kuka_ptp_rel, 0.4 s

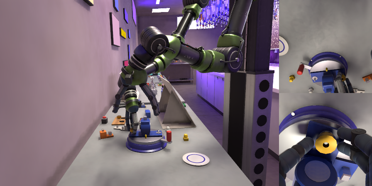R joints -25 30 44 42 -66 93, 566 77 75, 0 1 -100, 11 -99 -1, 32, tips 0 -25 146, 12 24 147, -12 24 147. L joints 16 16 93 28 -80 136, 601 320 233, 0 0 -100, 86 -50 0, 126, tips 0 75 145, 12 -74 147, -12 -74 147. Torso joints 842. Base. Camera 743 989 415, -23 -96 -18, -97 24 -4

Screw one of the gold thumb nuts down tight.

R: PTP_REL {A1 0.05, A2 0.11, A3 -0.26, A4 0.13, A5 -0.27, A6 -0.66}
